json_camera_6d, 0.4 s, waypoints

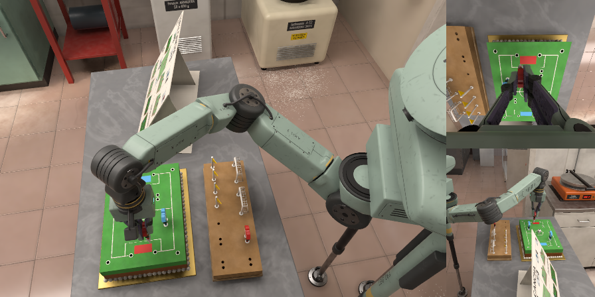R -186 189 812, 2 62 79, -99 11 -6, 9. Base. Camera 907, 0 -62 -79
{"arm": {"position": [-0.186, 0.189, 0.812], "rotation": [0.130, 0.778, -0.615, -0.991, 0.115, -0.065], "gripper": 0.009}, "base": [0.000, 0.000, 0.000]}

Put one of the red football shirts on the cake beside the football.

{"arm": {"position": [-0.245, 0.178, 0.824], "rotation": [0.143, 0.782, -0.607, -0.990, 0.113, -0.087], "gripper": 0.005}, "base": [0.000, 0.000, 0.000]}
